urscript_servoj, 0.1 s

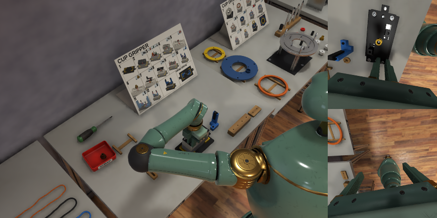R joints 143 84 -113 131 -119 129 -128, 330 -360 233, 0 0 -100, -77 -64 0, 110. L joints 103 73 -102 133 -125 101 -33, 357 298 98, 0 0 -100, -89 -47 0, 14. Torso joints 307. Base. Camera -325 598 1184, 62 -17 -76, -26 -97 0
servoj([2.4908, 1.4649, -1.9755, 2.2878, -2.0739, 2.2501, -2.2371]) # right
rq_move(0) # right
servoj([1.8007, 1.2801, -1.7766, 2.3295, -2.1823, 1.7617, -0.5813]) # left
rq_move(223) # left
set_torso([0.307])
set_base([0.000, 0.000, 0.0000])

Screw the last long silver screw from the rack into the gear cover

servoj([1.7427, 1.2843, -1.7137, 2.3294, -2.1989, 1.7830, -0.1225]) # left
set_base([0.000, 0.000, 0.0002])
